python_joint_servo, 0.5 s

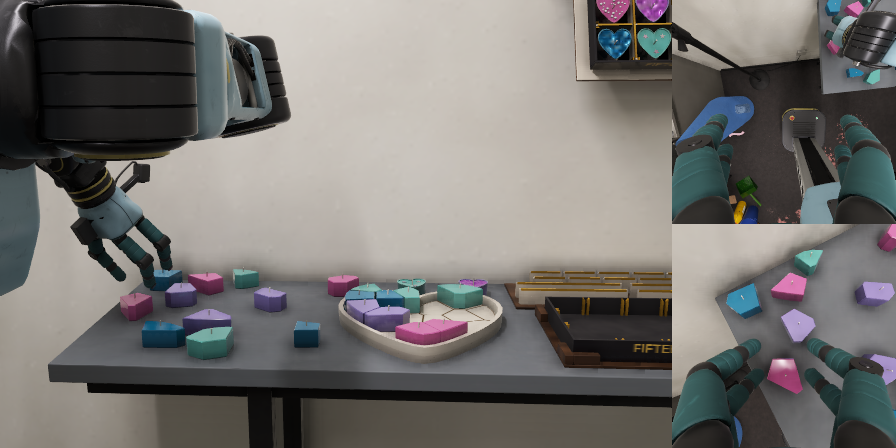R joints 88 3 -103 75 -119 81 11, 567 6 915, 46 -20 -87, -39 -92 0, 46, tips 19 -31 131, 19 31 131, -19 31 131, -19 -30 131. L joints 128 60 -78 125 -57 110 -18, 323 201 1214, 20 0 -98, 0 -100 0, 112, tips 19 66 131, 19 -66 131, -19 -66 131, -19 66 131. Torso joints 703. Base. Camera -357 -456 1197, 96 18 -22, 19 -98 -1
right.servo_j([1.535, 0.058, -1.794, 1.311, -2.077, 1.416, 0.191])
right.gripper.move(0.046)
right.move_thumb(0.019, -0.031, 0.131)
right.move_index(0.019, 0.031, 0.131)
right.move_middle(-0.019, 0.031, 0.131)
right.move_ring(-0.019, -0.030, 0.131)
left.servo_j([2.231, 1.052, -1.353, 2.185, -1.002, 1.916, -0.314])
left.gripper.move(0.112)
left.move_thumb(0.019, 0.066, 0.131)
left.move_index(0.019, -0.066, 0.131)
left.move_middle(-0.019, -0.066, 0.131)
left.move_ring(-0.019, 0.066, 0.131)
torso.move(0.703)
base.move(0.000, 0.000, 0.000)

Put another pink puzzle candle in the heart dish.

right.servo_j([1.487, 0.044, -1.829, 1.284, -2.112, 1.371, 0.204])
right.gripper.move(0.050)
right.move_thumb(0.019, -0.033, 0.131)
right.move_index(0.019, 0.033, 0.131)
right.move_middle(-0.019, 0.033, 0.131)
right.move_ring(-0.019, -0.033, 0.131)
